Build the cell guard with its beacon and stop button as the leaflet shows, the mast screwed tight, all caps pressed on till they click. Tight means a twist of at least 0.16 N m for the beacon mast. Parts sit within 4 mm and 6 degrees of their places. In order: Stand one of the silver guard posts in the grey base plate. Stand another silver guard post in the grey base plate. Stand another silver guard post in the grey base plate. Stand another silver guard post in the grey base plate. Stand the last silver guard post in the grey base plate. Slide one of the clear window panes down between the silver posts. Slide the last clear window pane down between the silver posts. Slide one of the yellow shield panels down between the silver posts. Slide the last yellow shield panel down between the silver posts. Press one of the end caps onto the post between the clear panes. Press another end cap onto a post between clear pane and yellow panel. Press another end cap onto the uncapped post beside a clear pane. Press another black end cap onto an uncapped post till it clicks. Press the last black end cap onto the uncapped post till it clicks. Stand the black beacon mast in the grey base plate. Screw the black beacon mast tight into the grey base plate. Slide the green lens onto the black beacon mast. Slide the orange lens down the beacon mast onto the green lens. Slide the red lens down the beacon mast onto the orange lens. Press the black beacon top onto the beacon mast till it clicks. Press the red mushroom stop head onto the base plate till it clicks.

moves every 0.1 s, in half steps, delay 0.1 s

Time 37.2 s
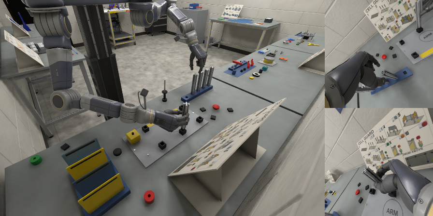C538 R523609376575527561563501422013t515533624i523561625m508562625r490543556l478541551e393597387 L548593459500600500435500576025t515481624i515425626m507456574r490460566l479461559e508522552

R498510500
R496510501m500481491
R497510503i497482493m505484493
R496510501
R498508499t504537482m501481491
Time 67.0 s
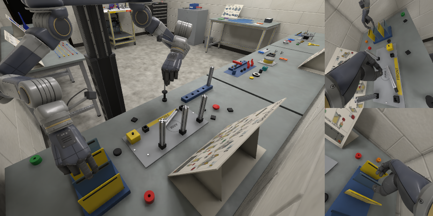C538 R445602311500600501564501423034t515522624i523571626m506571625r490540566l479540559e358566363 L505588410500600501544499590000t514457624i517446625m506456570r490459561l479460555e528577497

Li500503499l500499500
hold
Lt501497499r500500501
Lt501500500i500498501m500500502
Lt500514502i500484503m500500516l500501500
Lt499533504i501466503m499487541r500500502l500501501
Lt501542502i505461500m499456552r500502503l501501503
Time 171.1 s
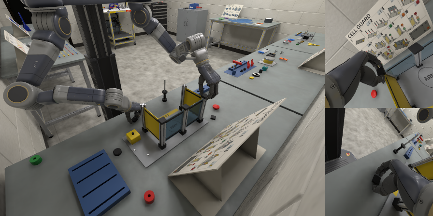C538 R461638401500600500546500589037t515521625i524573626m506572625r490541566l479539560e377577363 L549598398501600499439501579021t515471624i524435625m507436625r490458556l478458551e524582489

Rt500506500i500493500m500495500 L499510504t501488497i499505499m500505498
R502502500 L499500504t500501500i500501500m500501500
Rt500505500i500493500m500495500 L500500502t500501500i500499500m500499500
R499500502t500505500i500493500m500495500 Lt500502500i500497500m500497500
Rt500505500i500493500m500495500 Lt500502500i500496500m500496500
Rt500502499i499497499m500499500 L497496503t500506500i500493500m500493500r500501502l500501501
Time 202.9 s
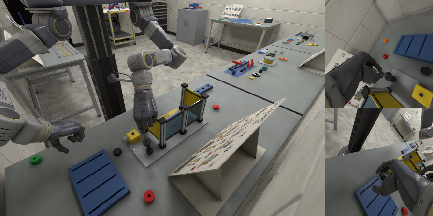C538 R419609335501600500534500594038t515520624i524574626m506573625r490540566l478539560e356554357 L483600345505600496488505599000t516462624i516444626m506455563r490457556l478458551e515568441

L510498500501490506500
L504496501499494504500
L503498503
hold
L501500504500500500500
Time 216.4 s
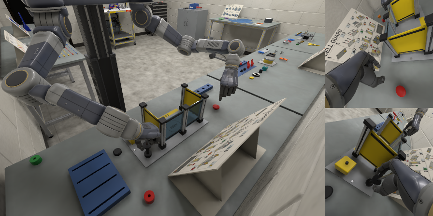C538 R484620345499600500577501564031t514523624i524568626m506569626r490540566l479539560e395560351 L574608412500600500534500594017t515475624i515431625m506456574r490460566l479461560e534569491

R496498499500584498500t503518496r500500497l501500497
R496500501500580500500i498488497r500500497l501500497e464520513
R497500503500580500500m500489496e481560533
R499498502500582500500r500500497l500500498e499576546 L498498500
R496498501500588500500
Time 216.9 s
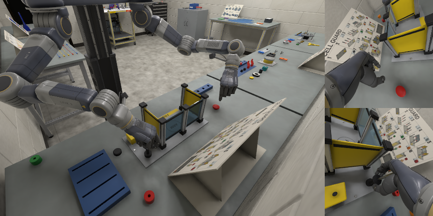C538 R484620345500600500599501488029t514524624i524568626m506568625r490540561l479539555e381567355 L574609412500600500534500594017t515475624i515431625m506456574r490460566l479461560e534569491

R496498501498594500500r500501497l500501498
R498500500498598500500
R498500500498602500500e575530523
R498498500499606502500r500501499l500501499
R498498500499608502500e603504517
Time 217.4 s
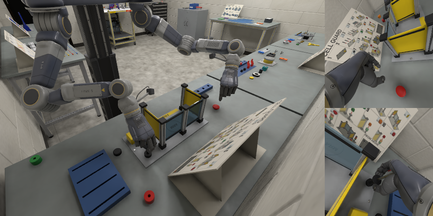C538 R484620345501600501553501415029t515524624i524568626m506568625r490540557l479540552e391580364 L574608412500600500534500594017t515475624i515431625m506456574r490460566l479461560e534569491

R497500503498608500500e604486512
R496498501498608500500r499501499l500501499
R499498502499586502500
R499498502499544502500
hold
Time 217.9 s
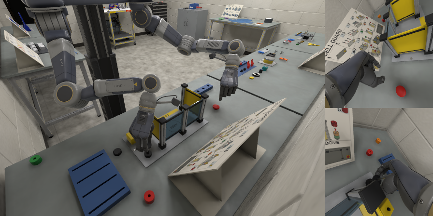C538 R484620345500600500462500408029t514524624i524567626m506567625r490542556l478542551e416579369 L574609412500600500534500594017t515475624i515431625m506456574r490460566l479461560e534569491

hold
Rt503516496i499490497m500492497r500501500
R499498502500502500500t501509499i499494499m500496499
R499498502500506500500t500501500i500499500m500499500r500499500
R499498502500506500500t500499500i500501500m500501500r500499500
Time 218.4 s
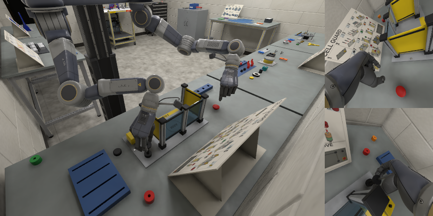C538 R484620345500600500456500410029t514523625i524567626m506568625r490542556l478542551e418578370 L574608412500600500534500594017t515475624i515431625m506456574r490460566l479461560e534569491

Rt500497500i500502500m500502500
R498498500500480500500t500496499i499503499m500503499e485498489
R498498499500438500500t500494499i499507499m500506499r500500502l500499501
R496500499502406500500t501497500l500498504e411512474
R494500501502396500500i500504500r500499506l501497504
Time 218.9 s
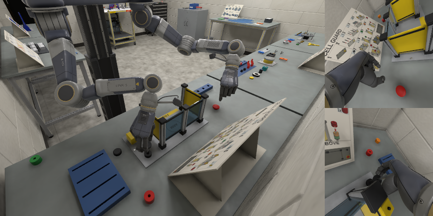C538 R485620345500600500474500403039t514519624i524572625m506573625r490541557l478542551e413579368 L574609412500600500534500594017t515475624i515431625m506456574r490460566l479461560e534569491

R496500501500394498500r500499504l501499505e400500479
R496500501500394498500
R496498501500396498500i500499500r500500502l500500503e417478479
R498498500500400498500r500500502
R498498499502406500500r500500502l500500502
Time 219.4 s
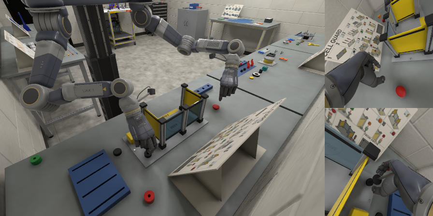C538 R484620345499600500567500426044t515517624i524576625m506576625r490540562l478539557e387578362 L574608412500600500534500594017t515475624i515431625m506456574r490460566l479461560e534569491

R498498499502414500500r500500502
R497498497501420498500r500500502l501500501
R498498499501422498500r500500502
R500496498501422498500
R500496498502422500500
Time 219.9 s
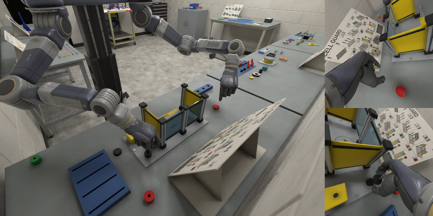C538 R484621345499600500600501499044t515517624i524575625m506576625r490540566l479539560e381567355 L574608412500600500534500594017t515475624i515431625m506456574r490460566l479461560e534569491

R500498498500414500500
R500498502500404498500e581474487
R500498502501398498500
R500496500501398498500
R499496504500426498500
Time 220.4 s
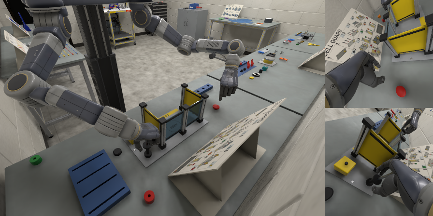C538 R484620345500600500566500575044t515517624i524575625m506576625r490540566l479539560e399561352 L574608412500600500534500594017t515475624i515431625m506456574r490460566l479461560e534569491

R499496504500468500500
hold
hold
hold
hold
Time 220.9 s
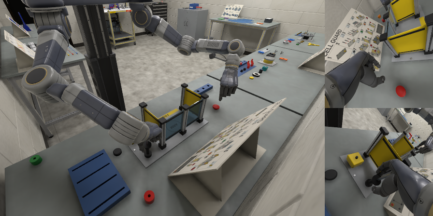C538 R484620345500600501538499593044t515517624i524575625m506576625r490540566l479539560e411558353 L574608412500600500534500594017t515475624i515431625m506456574r490460566l479461560e534569491

R498500500
R496502499
hold
R496500501
hold
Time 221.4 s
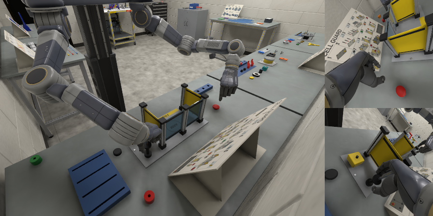C538 R484620345500600501538499592044t515517624i524575625m506576625r490540566l479539560e411558353 L574608412500600500534500594017t515475624i515431625m506456574r490460566l479461560e534569491

hold
R499498502500496500500t500505500i500496500m500495500
R498498500500494500500
R498498500t500505500i500496500
R499498502500498500500t500504500i500496500m500496500
Rt500504500i500496500m500496500
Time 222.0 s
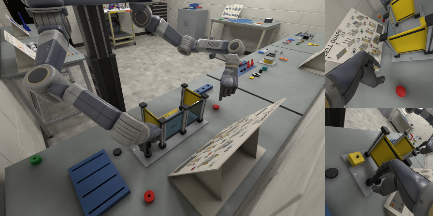C538 R484620345500600501536499593035t515522624i524572625m506571625r490540566l479539560e412558353 L574608412500600500534500594017t515475624i515431625m506456574r490460566l479461560e534569491

R496498501500506500500t500499500i500495500m500496500
R496500501498544500500t500502500i500499500m500499500e446514490
R496500499498584500500t501509498i499497499m500497499r500500499l500500499
R494500499500602500500t502517496i499494498m500494498r500500497l500500497e391534499
R496500499500602498500t503520495i499491498m500491497
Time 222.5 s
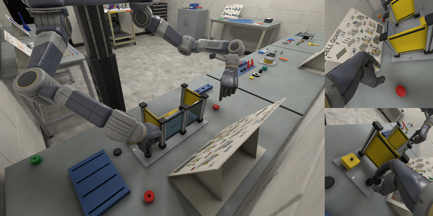C538 R484621345499600500563501578031t514523625i524569625m506569625r490540566l479539560e401561352 L574609412500600500534500594017t515475624i515431625m506456574r490460566l479461560e534569491

R496498501500598498500r500500497l501500497
R497498503500592500500i498490497m499490496r500500497e443528520
R499500502500588500500i498489497l501501498e467550535
R499500502500586500500r500500497l500500498
R499498502500586498500e502546533
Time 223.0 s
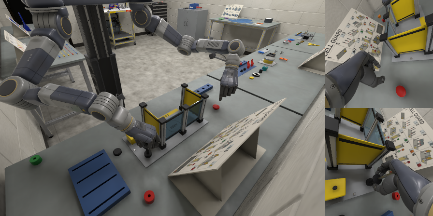C538 R484621345499600500600501499028t514525624i524569625m506569625r490540561l479540555e382570357 L574608412500600500534500594017t515475624i515431625m506456574r490460566l479461560e534569491

R498498500498590499500m500491497r500501497l500500498
R500498500498596500500
R500498500498602500500
R500498500498606500500r500501498l500501498e581518520
R500498500498606500500
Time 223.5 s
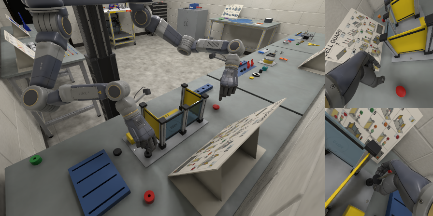C538 R484621345500600501563501422029t514525624i524569625m506568625r490541558l479540553e389582366 L574608412500600500534500594017t515475624i515431625m506456574r490460566l479461560e534569491

R498498499498606500500e602494513
R498498499499608502500t504519495i499491498r499502499l500501499
R498498499499606502500
R498496500499570502500
R498496500498528500500
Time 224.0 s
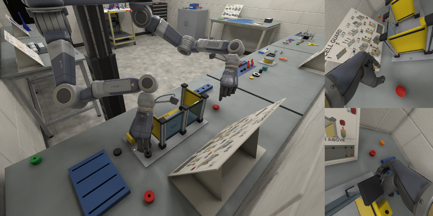C538 R484621345500600501468501405029t514524624i524568625m506568625r490543556l478541551e415581371 L574609412500600500534500594017t515475624i515431625m506456574r490460566l479461560e534569491

hold
hold
R498498499500504500500t504517496i498493498m500493498
R498498499500508500500t501507498i499497499m500497499
Rt500499500i500501500m500501500
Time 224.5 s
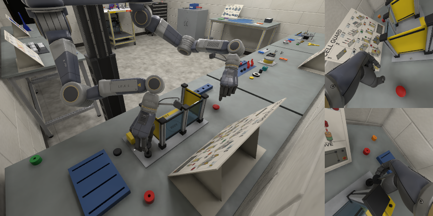C538 R484621345501600500456500410029t514524624i524568625m506568625r490543556l478542550e418580372 L574608412500600500534500594017t515475624i515431625m506456574r490460566l479461560e534569491

R498498499500494502500t500498500i501502500m500502500
R498498499500456500500t500497500i500503500m500503500e463504484
R496498501500416500500t500497500i500504500m500504500
R494500501500398500500t501496500i500505500m500505500r500498504l500499503e405516480
R496500501500394500500r500499504
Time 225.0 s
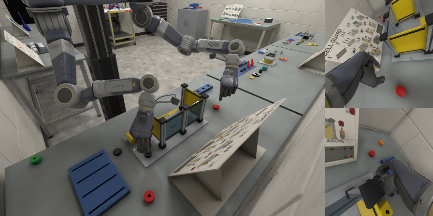C538 R484621345500600500485500401037t514520624i524572625m506572625r490543556l478542550e410582370 L574609412500600500534500594017t515475624i515431625m506456574r490460566l479461560e534569491

R497500503502394500500r500498507l501498506e404500484
R499500502501394498500t501500500r500500504l501499503
R498498500501396498500r500500503e426476476
R498498500501398498500r500500502l500500502
R498498500501404498500r500500502
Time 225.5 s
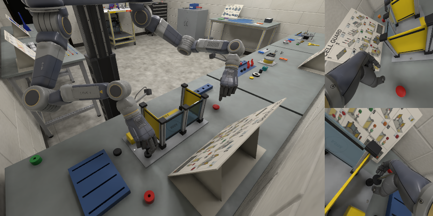C538 R484621345499600500575501434043t515518624i524575625m506575625r490541563l478540556e386581365 L574608412500600500534500594017t515475624i515431625m506456574r490460566l479461560e534569491

R498498499501412498500r500500502
R498498499502416500500l501500502
R498498500502416500500r500499501
R500498500501416498500r500499501
R500498500501410498500
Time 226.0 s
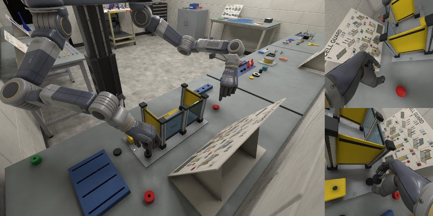C538 R484621345499600500599501514043t515518624i524575625m506575625r490541565l479539559e383570357 L574608412500600500534500594017t515475624i515431625m506456574r490460566l479461560e534569491

R500496502500402498500e584464480
R500496502500398498500
R500496500500398498500
R499498502502430500500
R499498502500472500500
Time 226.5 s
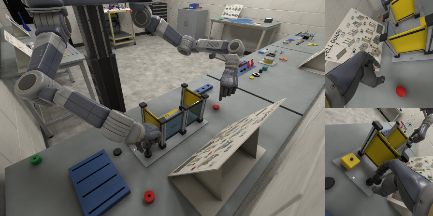C538 R484621345500600500549500587043t515518624i524575625m506575625r490540566l479539559e406561353 L574608412500600500534500594017t515475624i515431625m506456574r490460566l479461560e534569491

hold
hold
hold
hold
R499498502500496500500t500505500i500496500m500495500
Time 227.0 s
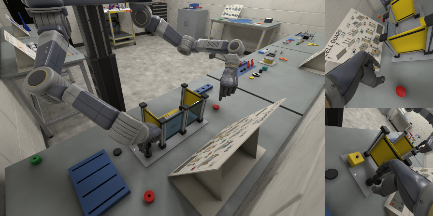C538 R484621345500600500538500592043t515518624i524575625m506575625r490540566l479539559e411559354 L574608412500600500534500594017t515475624i515431625m506456574r490460566l479461560e534569491

R499498502500494500500
R498498500500496500500t500505500i500496500m500495500
R496498501500498500500t500504500i500496500m500495500
Rt500504500i500496500m500495500
R496500501500508500500t500499500i500495500m501500500
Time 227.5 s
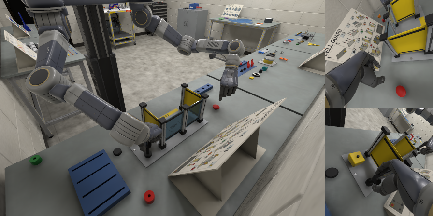C538 R484620345500600500535500594033t515523625i524571625m506570625r490540566l479539559e412559354 L574608412500600500534500594017t515475624i515431625m506456574r490460566l479461560e534569491

R496500501500544500500t500505499i499499500m500498499e449516494
R496500499500584500500t501513497i499496499m500494498r500500498l500500498
R494500499500602500500t502520495i498493498m500491497r500500497e392540503
R496500501500606500500i499492498r500500497l501500497
R497500503500602500500t502518495i499490497m500489496r500500497
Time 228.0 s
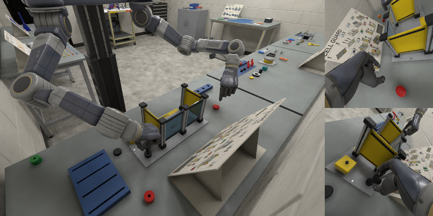C538 R484621345499600500577501563029t515526624i524570625m506569625r490540564l479539558e395565353 L574609412500600500534500594017t515475624i515431625m506456574r490460566l479461560e534569491

R499500502500594500500r500500497l501501498e450556541
R499500502500590500500r500500497l500500498e475568551
R499500502500590500500t504518495i498491498r500500497l500500498
R498498500498592500500
R498498500498596500500m499490497r500501497l500501498
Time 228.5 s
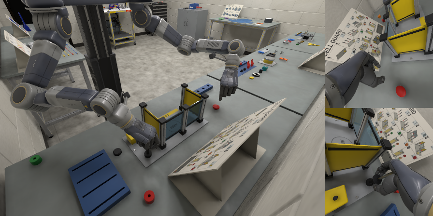C538 R484621345500600501598501478028t514525624i524569625m507569625r490540560l479540554e382578363 L574608412500600500534500594017t515475624i515431625m506456574r490460566l479461560e534569491

R500500502498600500500
R500500502498604500500
R498498500498606500500t502519495r500501499l500501498e583508513
R498498500499608502500
R500498498499608502500
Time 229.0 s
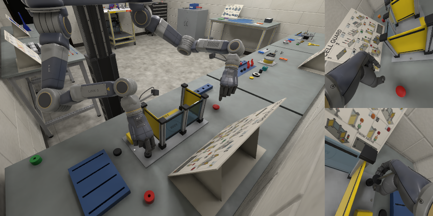C538 R484621345501600501539501408028t515525624i524569625m506568625r490541557l478541552e396586371 L574608412500600500534500594017t515475624i515431625m506456574r490460566l479461560e534569491

R498498499499608502500r499501499e605474510
R498498500499594502500
R498498500499552502500
R498498500500516500500
hold
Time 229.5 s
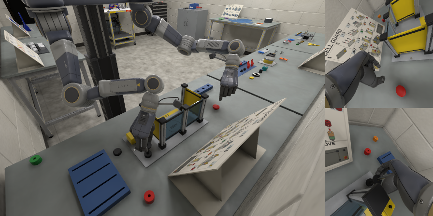C538 R484621345500600500458500409028t514525624i524568625m506568625r490542556l478542551e418582374 L574609412500600500534500594017t515475624i515431625m506456574r490460566l479461560e534569491

hold
R498498500500504502500t503513497i499495499m500494498
R498498500500508502500t500503500i500499500m500499500
Rt500499500i500501500m500501500
R498498500500494500500t500498500i500502500m500502500
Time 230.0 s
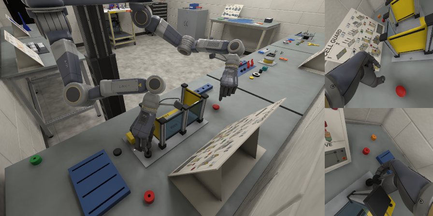C538 R484621345500600500454500411030t514524624i524569625m506568625r490542556l478542551e419582374 L574608412500600500534500594017t515475624i515431625m506456574r490460566l479461560e534569491

R496500499500456500500t500497500i500503500m500503500
R496500499500416500500t500495500i500505500m500506500r500500501l500500501e422520484
R496500501500398498500t501495500r500500503l500499504
R496500501500394498500t501497500i500503500r500499504l501497504e403516488
R497500503500394500500t501499500r500498506l500499504
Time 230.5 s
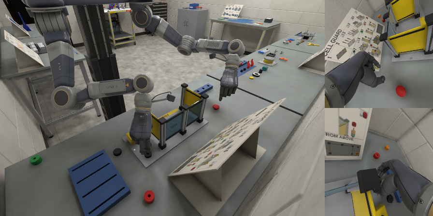C538 R484621345500600500505500400041t514518625i524574625m506575626r490542557l478541552e405585372 L574608412500600500534500594017t515475624i515431625m506456574r490460566l479461560e534569491

R497498503502394500500r500500504l500500503e417494487
R498498500501396498500r500500503l500500503
R498498499500400498500t500501500r500500502l501500502
R498500499501404498500r500500502l501500502e465458459
R498500499502408500500r500500502
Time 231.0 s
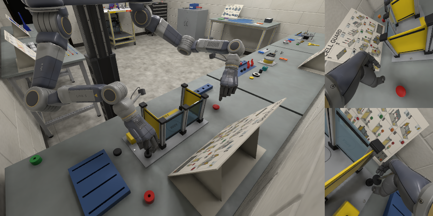C538 R484621345499600500587501450043t515517625i524575625m506576626r490541564l478539558e385583367 L574608412500600500534500594017t515475624i515431625m506456574r490460566l479461560e534568491

R498498499502412500500
R498496500501414498500r500499501l500499501
R498496500501412498500
R500498500502404500500
R500498500502396500500l501500500
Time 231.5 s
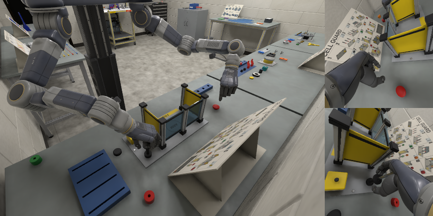C538 R484621345499600500595501532042t515518625i524575625m506576626r490540566l478539560e387572358 L574608412500600500534500594017t515475624i515431625m506456574r490460566l479461560e534569491

R500496502501394498500
R500496502500404498500e609444492
R500496502500442500500
hold
hold
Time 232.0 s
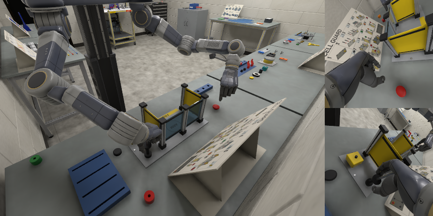C538 R485621345500600500539500592042t515518625i524575625m506576626r490540566l479539560e411560354 L574609412500600500534500594017t515475624i515431625m506456574r490460566l479461560e534569491

hold
hold
R498500500500500500500t500501500i500499500m500499500
R499500502500496500500t500506500i500495500m500494500
R497498503500492498500
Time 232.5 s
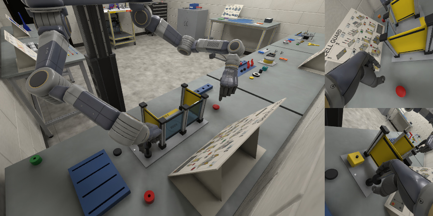C538 R484621345500600500538500592042t515518625i524575625m506576626r490540566l479539560e411560354 L574608412500600500534500594017t515475624i515431625m506456574r490460566l479461560e534569491

Rt500505500i500495500m500494500
Rt500500499i500495500m500494500
Ri500495500m500497500
R498500500500508500500t501506499i499498500m500498499
R496500499500544502500t501514498i499496499m500495498r500500498l500501498
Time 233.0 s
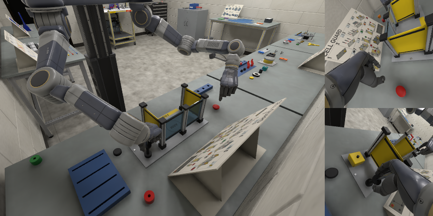C538 R484621345500600500535499594032t515522624i524569626m506568626r490540566l479539560e412560354 L574608412500600500534500594017t515475624i515431625m506456574r490460566l479461560e534569491

R496500499499584502500t502520496i499493498m500492497r500500497l501500497
R496500499500602500500t502517496m500492497r500500497l501500497e393548509
R496500501500606498500t502518495i499491497m500491496r500500497l501500497
R497502503500600500500r500500497e427550532
R499500502500594500500r500500497l500500498
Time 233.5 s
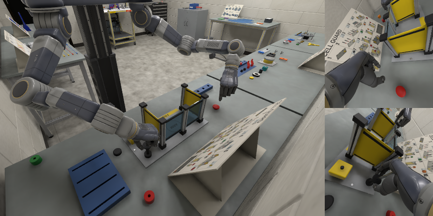C538 R484621345499600500589500546028t514526624i524569625m506569626r490540562l479539556e390570356 L574608412500600500534500594017t515475624i515431625m506456574r490460566l479461560e534569491

R499500502500592500500t503517496i498491498m500490497r500501497l500500498e470542536
R499500502500592500500
R498500500500594500500r500501497l500501498
R498500500500598500500
R498500500498602500500
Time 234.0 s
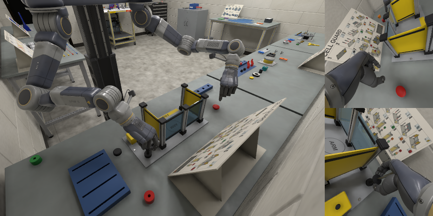C538 R484621345500600501592500460028t514525624i524569625m506568625r490541558l479540553e383582366 L574608412500600500534500594017t515475624i515431625m506456574r490460566l479461560e534569491

R500500500499604502500t503518495r500501499l500501499e569518523
R500500500500606502500
R498500500499608502500e596492506
R498500500499608502500m500492497r499501499l500501499
R498500500499608502500
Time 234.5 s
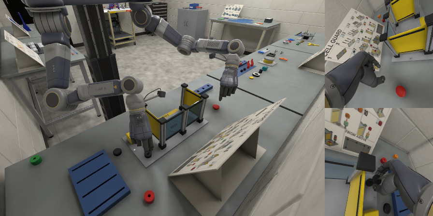C538 R484621345501600501518501402029t514524624i524568625m506568625r490542557l478541551e401587373 L574608412500600500534500594017t515475624i515431625m506456574r490460566l479461560e534569491

R498498500500590502500e591470509
R498498500500548502500
hold
R498498500500502502500
hold
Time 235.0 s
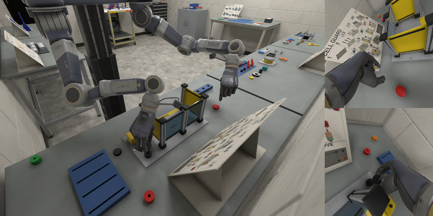C538 R484621345501600500457500410029t513524624i524568625m506568625r489543556l478542551e418583375 L574609412500600500534500594017t515475624i515431625m506456574r490460566l479461560e534568491

Rt505519495r500501500
Rt503511498i499495499m500495498
R498498500500504502500t500502500i500499500m500499500r500499500
R498498500500506502500t500499500i500501500m500501500r500499500
Rt500498500i500503500m500502500
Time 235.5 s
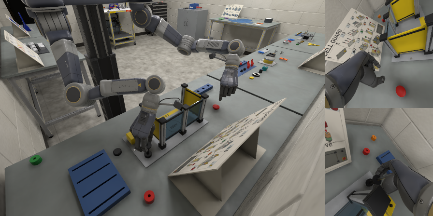C538 R484621345500600500455500411030t513523624i524568625m506569626r490542556l478542550e419582375 L574608412500600500534500594017t515475624i515431625m506456574r490460566l479461560e534568491

R496500501500484500500t501497500i500504500m500504500
R496500501500444500500t501495500i500506500m500506500r500500501l500499501
R496500501502408500500t501496500i500504500r500499502l501497503e418524485
R496500501502396500500t501498500r500499506l500499504
R496500501500394500500i500501500r500499504l501498504e405514492
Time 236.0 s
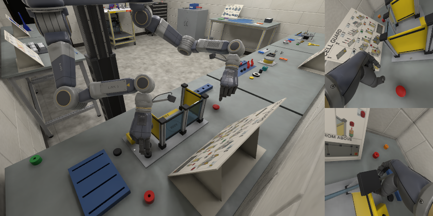C538 R484621345500600501502501400042t514518624i524575625m506575626r490541558l478540552e409585373 L574609412500600500534500594017t515475624i515431625m506456574r490460566l479461560e534569491

R496500501500394498500l501499505
R499500502500394498500r500500502e421492486
R498498500500394500500l500501503
R498498499502396500500r500500502l500500502
R498500499501402498500r500500502
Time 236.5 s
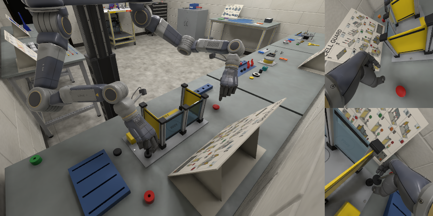C538 R484621345499600500586501448043t514518624i524576625m506576626r490541563l478539558e386585369 L574608412500600500534500594017t515475624i515431625m506456574r490460566l479461560e534568491

R496500499501408498500r500500502
R496498499502408500500r500500502
R500496498502408500500
R500496500502404500500
R500496502502398500500
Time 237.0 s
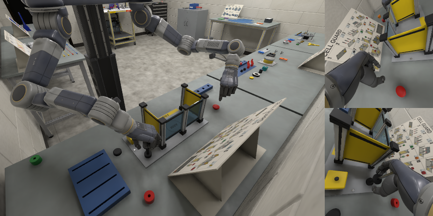C538 R484621345499600499594501534043t514518624i524576625m506576626r490541565l478539559e386574359 L574608412500600500534500594017t515475624i515431625m506456574r490460566l479461560e534569491

R500496502501394498500
R500498502501396498500e614440485
R500496502502426500500
R500494500500470500500
R496498501
